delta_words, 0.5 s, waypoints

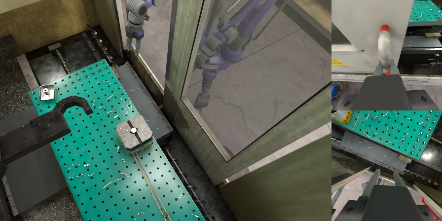R -112 914 762, -13 98 -16, -76 0 65, 40. L 147 1046 700, -61 64 -47, -61 0 79, 19. Camera 1096, 5 90 43, 100 -6 0

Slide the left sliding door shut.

R right 0 L tipaway 0 open 29
